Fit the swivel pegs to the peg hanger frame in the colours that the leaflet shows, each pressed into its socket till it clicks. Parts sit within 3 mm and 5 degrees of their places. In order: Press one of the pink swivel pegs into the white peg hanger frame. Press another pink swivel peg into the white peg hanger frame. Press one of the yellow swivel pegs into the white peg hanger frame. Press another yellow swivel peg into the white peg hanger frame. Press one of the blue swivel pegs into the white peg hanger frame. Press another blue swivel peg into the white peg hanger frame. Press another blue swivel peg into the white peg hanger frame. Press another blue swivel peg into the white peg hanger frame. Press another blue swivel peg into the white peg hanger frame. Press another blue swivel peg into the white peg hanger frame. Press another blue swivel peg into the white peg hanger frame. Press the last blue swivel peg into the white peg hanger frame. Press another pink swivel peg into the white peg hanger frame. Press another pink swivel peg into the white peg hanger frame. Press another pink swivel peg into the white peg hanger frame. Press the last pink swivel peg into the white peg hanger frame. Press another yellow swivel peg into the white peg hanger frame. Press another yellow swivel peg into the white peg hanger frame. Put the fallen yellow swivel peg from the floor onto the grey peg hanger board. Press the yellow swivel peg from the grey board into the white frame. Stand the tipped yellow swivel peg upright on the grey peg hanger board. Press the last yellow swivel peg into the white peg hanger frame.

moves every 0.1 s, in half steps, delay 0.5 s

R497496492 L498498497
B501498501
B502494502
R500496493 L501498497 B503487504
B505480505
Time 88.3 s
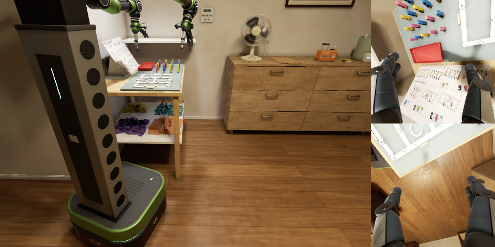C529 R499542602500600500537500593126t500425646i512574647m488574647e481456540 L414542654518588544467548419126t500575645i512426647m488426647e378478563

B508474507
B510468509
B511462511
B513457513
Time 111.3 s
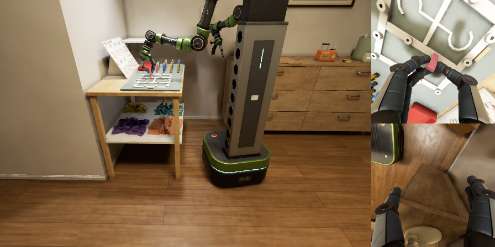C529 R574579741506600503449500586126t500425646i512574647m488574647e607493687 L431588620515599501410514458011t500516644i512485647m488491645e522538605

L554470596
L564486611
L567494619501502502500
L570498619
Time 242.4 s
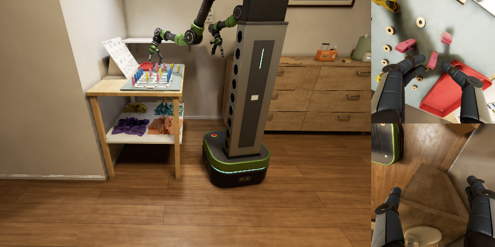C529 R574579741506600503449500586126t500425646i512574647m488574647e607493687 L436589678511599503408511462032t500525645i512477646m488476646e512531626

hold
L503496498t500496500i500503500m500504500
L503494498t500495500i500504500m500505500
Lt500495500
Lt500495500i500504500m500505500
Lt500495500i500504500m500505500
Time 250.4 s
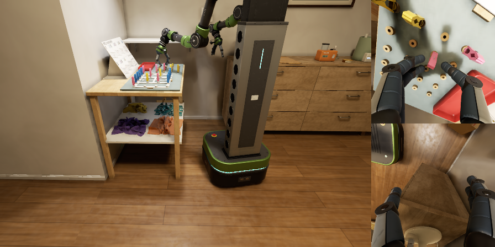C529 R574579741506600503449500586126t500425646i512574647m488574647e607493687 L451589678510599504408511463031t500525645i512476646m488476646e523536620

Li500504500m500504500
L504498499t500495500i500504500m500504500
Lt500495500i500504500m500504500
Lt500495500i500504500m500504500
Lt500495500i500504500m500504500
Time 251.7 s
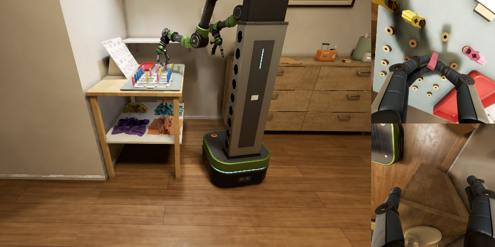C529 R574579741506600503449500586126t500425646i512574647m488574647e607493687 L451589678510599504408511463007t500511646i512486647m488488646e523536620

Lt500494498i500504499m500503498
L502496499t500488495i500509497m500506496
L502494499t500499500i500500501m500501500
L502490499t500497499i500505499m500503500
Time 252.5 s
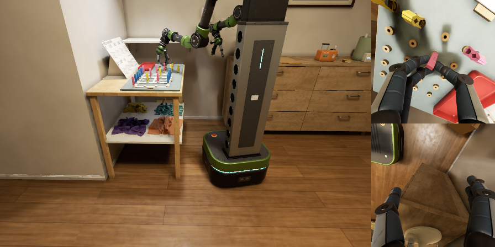C529 R574579741506600503449500586126t500425646i512574647m488574647e607493687 L451589678510599504408511463001t500508645i512485646m488496645e523536620

L513396477500498500500t500489495i500513495m500507497
L523402455499498498500
L538426425498496497500
L549454398498494497500
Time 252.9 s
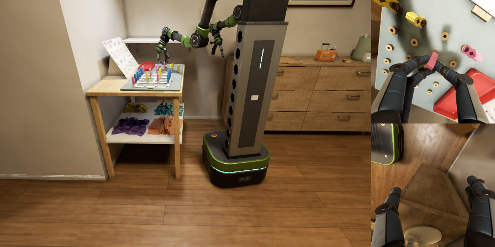C529 R574579741506600503449500586126t500425646i512574647m488574647e607493687 L451585678510599504408511463000t500508644i512486646m488499644e522536620

L558478380497494495500
L562496375497494495500
L557522385497494495500
L551546404496494498500
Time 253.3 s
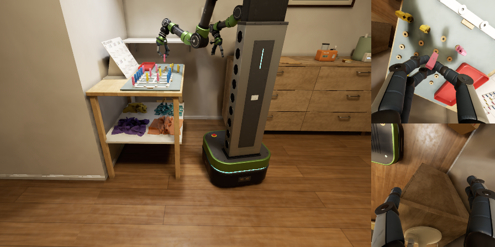C529 R574579742506600503449500586126t500425646i512574647m488574647e607493687 L454568672510599504408511462000t500508644i512486646m488500644e524536618

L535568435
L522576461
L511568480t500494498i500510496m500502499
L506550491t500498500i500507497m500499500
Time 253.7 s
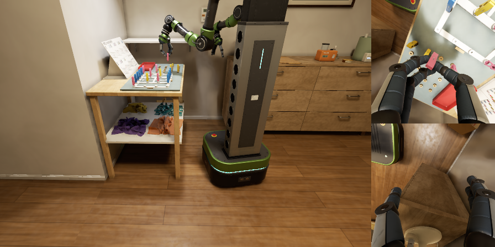C529 R574579741506600503449500586126t500425646i512574647m488574647e607493687 L463567653513599503410513458000t500508644i512486646m488500644e535540606

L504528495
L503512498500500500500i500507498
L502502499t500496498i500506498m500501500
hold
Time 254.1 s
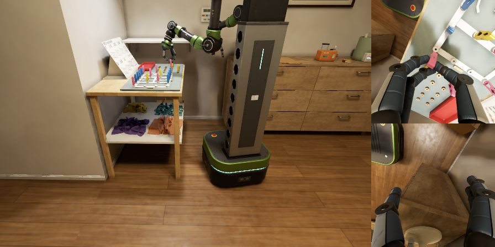C529 R574579741506600503449500586126t500425646i512574647m488574647e607492687 L467577644513599502411513457000t500508644i512486646m488500644e542540600

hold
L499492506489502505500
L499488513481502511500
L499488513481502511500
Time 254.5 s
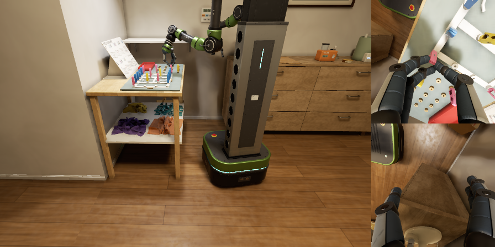C529 R574579741506600503449500586126t500425646i512574647m488574647e607493687 L468582644513599502411513456000t500509645i512486646m488499645e544540599

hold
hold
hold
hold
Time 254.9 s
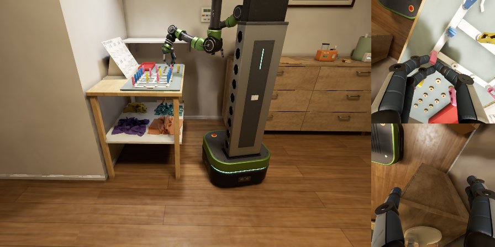C529 R574579741506600503449500586126t500425646i512574647m488574647e607493687 L467581645511599497410509457000t500509645i512486646m488499645e543541600

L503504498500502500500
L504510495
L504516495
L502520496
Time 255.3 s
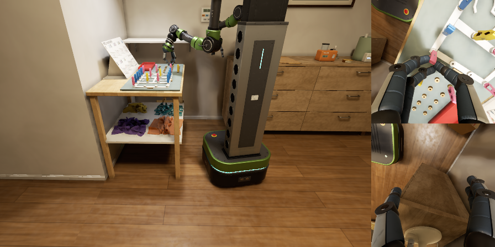C529 R574579741506600503449500586126t500425646i512574647m488574647e607493687 L467581645508599492410504456000t500509645i512486646m488499645e542540601

L503526498
L503530498t500496499i500507497m500502499
L503526498t500494498i500509497m500503499
L502514499503500501500t500493497m500504498
Lt500491496i500510496
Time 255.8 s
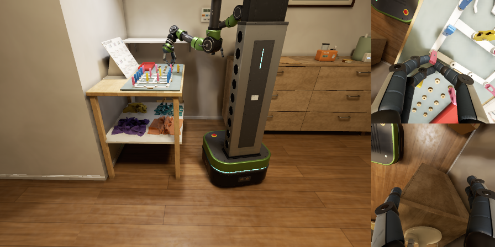C529 R574579741506600503449500586126t500425646i512574647m488574647e607493687 L467582645508599492410504457000t500509645i512486646m488499645e542540600

Lt500490496i500510496m500505497
Lt500493497i500507497m500504498
Lt500497499i500504499m500501500
L502502499t500498499i500504499m500500501
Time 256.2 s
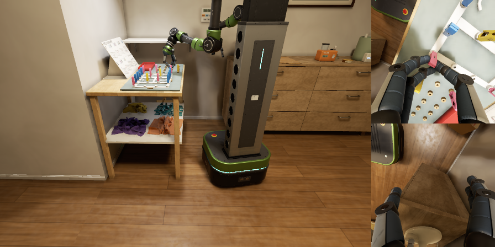C529 R574579741506600503449500586126t500425646i512574647m488574647e607492687 L467587645508599492410504457000t500509645i512487646m488500645e543541600

L502506499t500497499m500501499
L502508499t500494498i500507497m500502498
Lt500493497i500508497m500503498
Lt500491497i500510497m500504498
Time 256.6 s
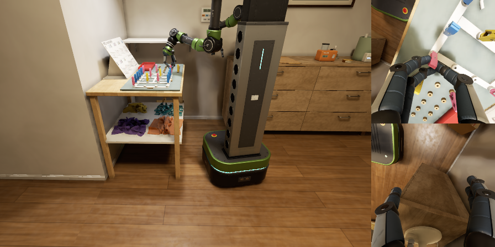C529 R574579741506600503449500586126t500425646i512574647m488574647e607493687 L467587645508599493410504457000t500508644i512488645m488500644e543541599

Lt500490496i500511496m500505498
Lt500489495i500513495m500506497
hold
hold
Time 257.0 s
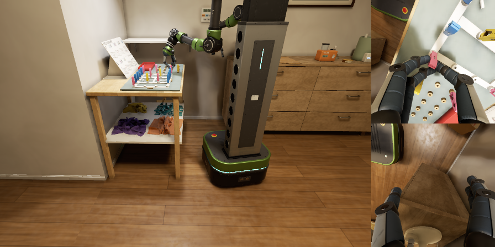C529 R574579741506600503449500586126t500425646i512574647m488574647e607492687 L467587645508599493410504457000t500508644i512486645m488500644e543540600

L504506495t500490496
L505506494
L505510494
L507516495
hold
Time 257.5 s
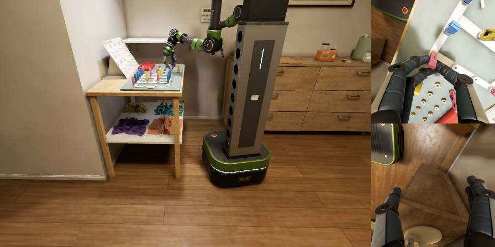C529 R574579741506600503449500586126t500425646i512574647m488574647e607492687 L467587645508599493410504457000t500507644i512486645m488501644e543540600

L503512498
hold
hold
L503506498t500493497i500510497m500504498
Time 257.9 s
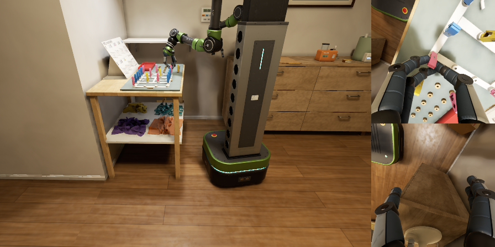C529 R574579741506600503449500586126t500425646i512574647m488574647e607492687 L468588645508599493410504457000t500508644i512486645m488501644e544541599

L503504498t500498499i500504499m500501499
L503500498t500501500i500499500m500499500
L503496498t500502500i500498500m500498500
L503484498t500503500i500497500m500497500
L502468499t500504500i500496500m500495500
L498444501t500515501i500487501m500480502
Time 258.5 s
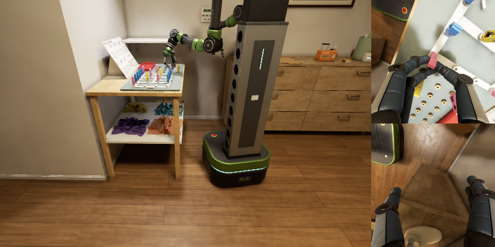C529 R574579741506600503449500586126t500425646i512574647m488574647e607492687 L468588645508599493410504457000t500508644i512486645m488501644e544540599

L489428505i500489501m500480502
L464430522503502501500t500510501i500494501m500484502
L436444541506504498500i500501500
L409466558511504498500i500503500
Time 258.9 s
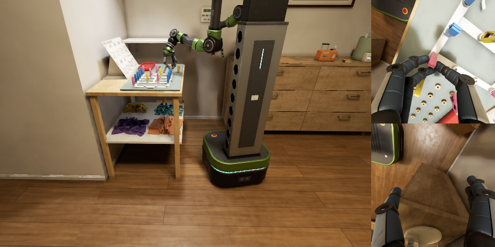C529 R574579741506600503449500586126t500425646i512574647m488574647e607493687 L468587645508599493410504457003t500511644i512483645m488498644e544541599

L392482569511504498500i500503500m500498500
L387496573512504499500
L391506570512504499500
L410524557512504499500
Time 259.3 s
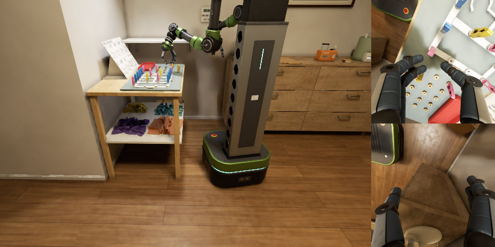C529 R574579741506600503449500586126t500425646i512574647m488574647e607493687 L465577647508600494409505458031t500524645i512473647m488479646e541540601

L435544543
L463560523506502501500
L484566511
L497558502
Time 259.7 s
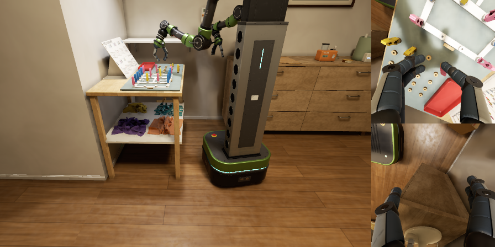C529 R574579742506600503449500586126t500425646i512574647m488574647e607493687 L445575660510600500408509461031t500525645i512476646m488476646e523537615

L502542499
L503524498
L502512499
hold
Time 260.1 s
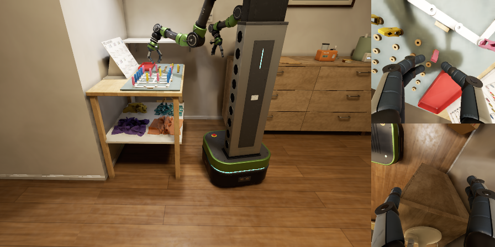C529 R574579742506600503449500586126t500425646i512574647m488574647e607493687 L436583665511599503408511462031t500525645i512476646m488476646e516534619

hold
hold
L503498498
hold
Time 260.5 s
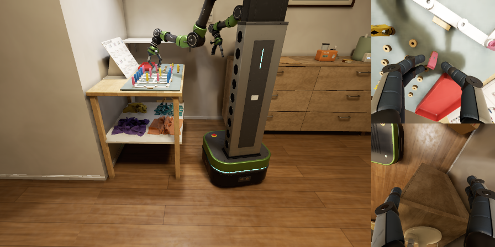C529 R574579741506600503449500586126t500425646i512574647m488574647e607493687 L436589665510599504408511463031t500525645i512476646m488476646e517535619

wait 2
Lt500496500i500504500m500504500
L503498498t500495500i500505500
Lm500504500
Lt500495500i500505500m500504500
Lt500495500i500505500m500504500
Lt500495500i500505500m500504500
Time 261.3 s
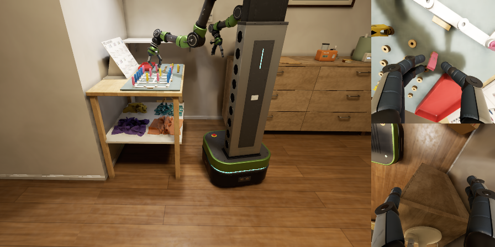C529 R574579741506600503449500586126t500425646i512574647m488574647e607493687 L436590665510599504408511463031t500525645i512476646m488476646e517535619

Lt500495500i500505500m500504500
Lt500495500i500505500m500504500
L503494498t500495500i500505500m500504500
L503490498t500500501i500501500m500504500
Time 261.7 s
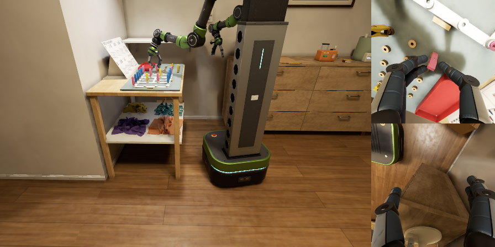C529 R574579741506600503449500586126t500425646i512574647m488574647e607493687 L436590665510599504408511463018t500518645i512483647m488482646e517535619

L502480499t500501500m500504501
L502466499i500500499m500504500
L502436499m500505500
L504410495m500506500
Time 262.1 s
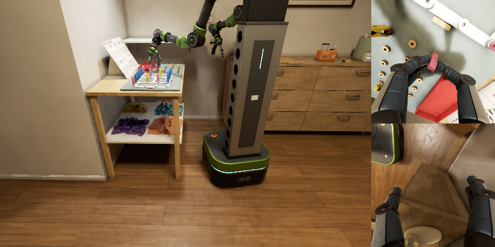C529 R574579741506600503449500586126t500425646i512574647m488574647e607493687 L436589665510599504408511463009t500512646i512487647m488486646e517535619

L510398479t500496498i500502499m500502499
L517400457t500490496i500507498m500505497
L528424425499498498500t500486494i500511496m500508495
L539452398t500486494i500513495m500509496
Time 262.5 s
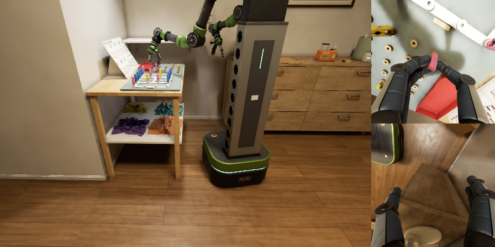C529 R574579741506600503449500586126t500425646i512574647m488574647e607493687 L436585665510599504408511463008t500514646i512487647m488491647e517535619

L545476379498496497500t500488495i500514495m500507497
L548490369
L550494368498496497500i500514494
L550498368
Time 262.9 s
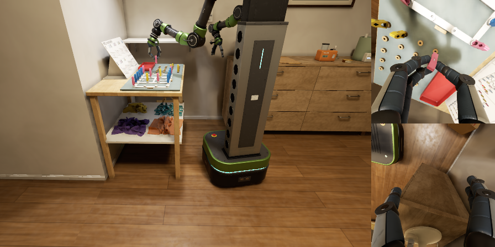C529 R574579742506600503449500586126t500425646i512574647m488574647e607493687 L438569660510599504408510462002t500510644i512487646m488495645e518535617

L550498368499496498500
L549498367499496498500
L549498367
L549498367496496498500
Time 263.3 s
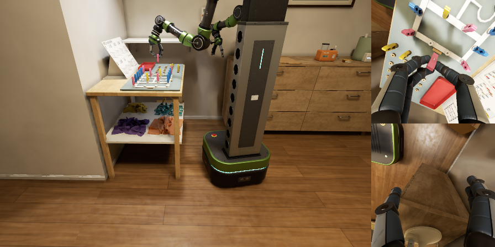C529 R574579741506600503449500586126t500425646i512574647m488574647e607493687 L445566639511599504409511460000t500509644i512487647m488497645e528539607

L550498368
L550498371
L544498384499498498500
L538498401499498498500i500515494m500505498
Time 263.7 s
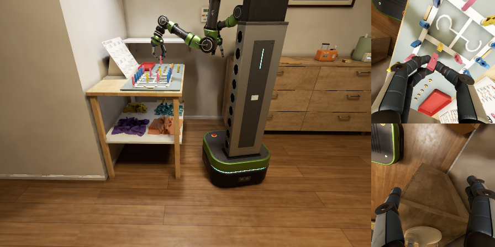C529 R574579741506600503449500586126t500425646i512574647m488574647e607493687 L453566618512599504410512458000t500509644i512488646m488497645e540540600

L529498426
L519498450497498499500
L512500472
hold
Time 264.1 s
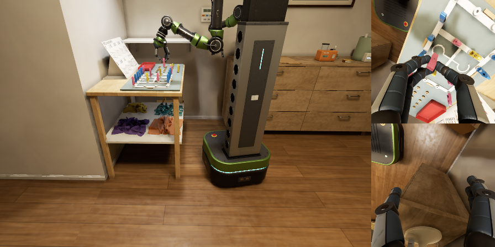C529 R574579741506600503449500586126t500425646i512574647m488574647e607492687 L460566599512599503410513457000t500509644i512488646m488497645e548540599

L504498495
hold
hold
B496500500
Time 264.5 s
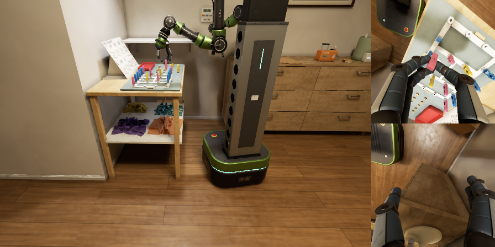C529 R574579741506600503449500586126t500425646i512574647m488574647e607492687 L465566587513599503411513456000t500509644i512488646m488497645e553540600

B483501500
B468503500
Lt500489495i500515493m500504498 B457504500
B455503500
B461503500
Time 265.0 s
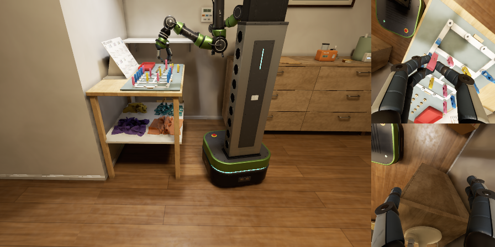C529 R574579741506600503449500586126t500425646i512574647m488574647e607492687 L465566587513599502411513456000t500509644i512488646m488497645e553540600

B476502500
hold
hold
hold
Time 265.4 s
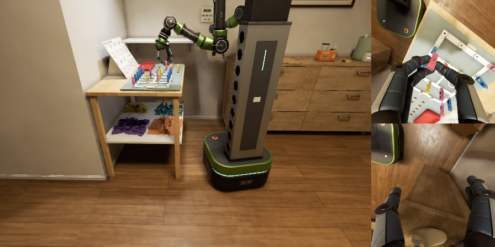C529 R575579727506600503449500586126t500425646i512574647m488574647e609493670 L466566572513599502411513456000t500509644i512488646m488497645e555540584

L502500499
hold
hold
hold
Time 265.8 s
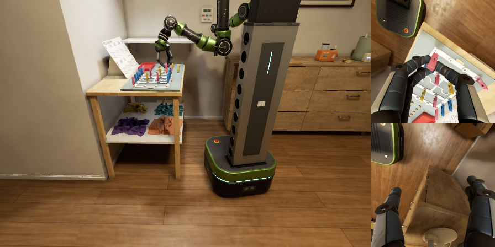C529 R577578717506600504449500586126t500425646i512574647m488574647e609492665 L467566562513599503411513456000t500509644i512488646m488497645e555540577

Li500516493m500503499
hold
hold
hold
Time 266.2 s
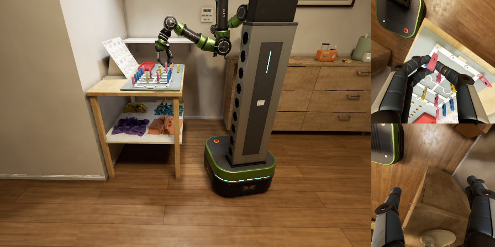C529 R576579719506600503449500586126t500425646i512574647m488574647e609493664 L467566564513599502411513456000t500509644i512488646m488497645e555540578

hold
L502514496
L502534499503502501500
L502562499
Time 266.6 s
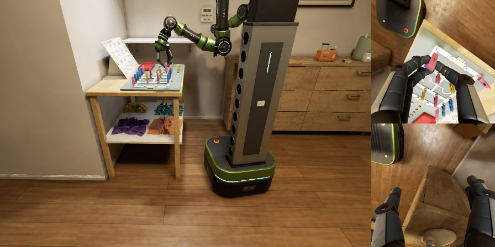C529 R577579719506600503449500586126t500425646i512574647m488574647e609492665 L467566564513599502411513456000t500509644i512488646m488496645e555540578

L503580498506502501500
L503576498504502502500
L503558498504502502500
L503534498t500490496i500517492
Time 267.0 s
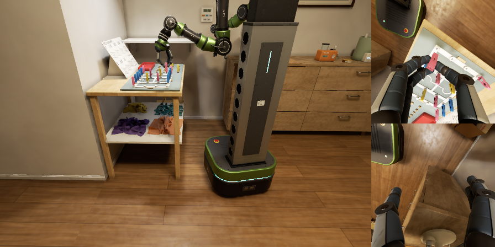C529 R576579718506600503449500586126t500425646i512574647m488574647e609492664 L467567564513599502411513456000t500509644i512488646m488496645e556540578

hold
hold
hold
L502498499
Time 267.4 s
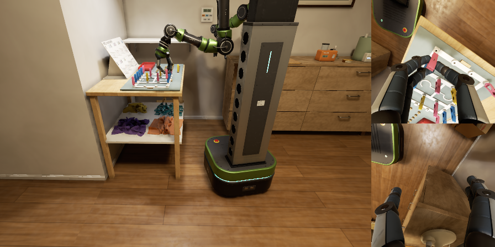C529 R576579719506600503449500586126t500425646i512574647m488574647e609492664 L467579564513599504411514457000t500509644i512488646m488496645e560539578

hold
L502502499501500502500
L502512499501498504500
L502520499
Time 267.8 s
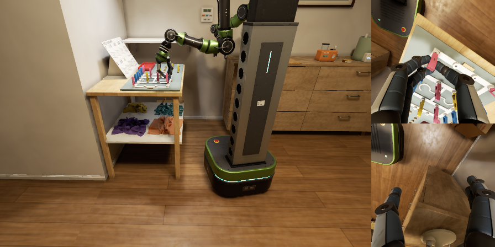C529 R576579719506600503449500586126t500425646i512574647m488574647e609492664 L467582564513599505410514458000t500510644i512488646m488496645e560539579

L502524499
L502526499
L502528499
L502526499
Lm500502499
hold
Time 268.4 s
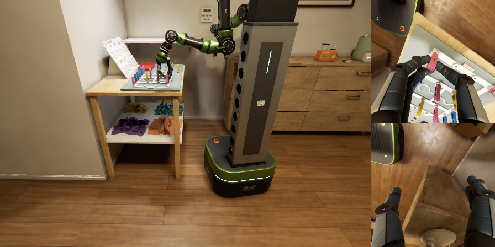C529 R576579719506600503449500586126t500425646i512574647m488574647e609492664 L467584564511599505410513457000t500510644i512488646m488496645e561539579

hold
hold
L503506498t500495498i500509497m500501500
L503504498t500501500i500501500m500501500
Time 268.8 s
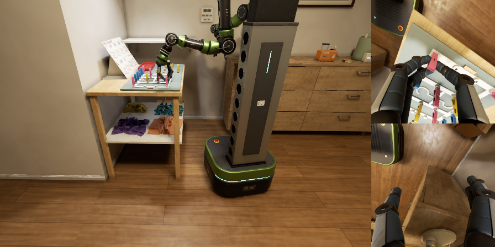C529 R577579719506600503449500586126t500425646i512574647m488574647e609492664 L467588564511599505410512457000t500510644i512488646m488497645e562539579

L503500498t500502500i500499500m500498500
L502496499t500503500i500498500m500497500
L502484499t500503500i500497500m500495500
L503466501t500508500i500492500m500486501
L502442503t500511501i500487500m500483501
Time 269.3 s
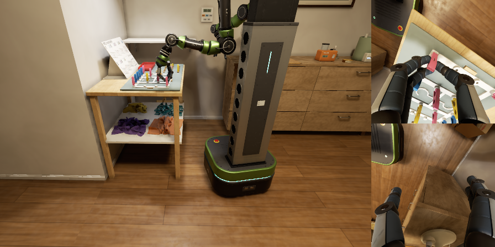C529 R577579719506600503449500586126t500425646i512574647m488574647e609492665 L467588564511599505410512457001t500510644i512488646m488496645e562539579

L503426515t500510501i500491500m500486501
L502430545500502500500i500497501m500492501
L502444581
L501466614500502500500i500501500
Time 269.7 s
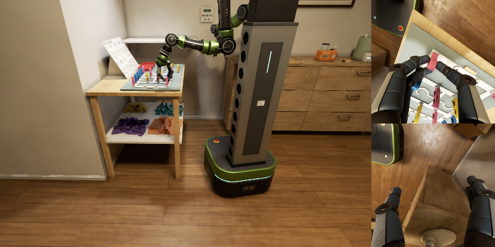C529 R576579719506600503449500586126t500425646i512574647m488574647e609492664 L467587564511599505410512457011t500515645i512484646m488491645e562539579

L503482634
L502494644501502502500m500499500
L502498647
L502498647503504501500
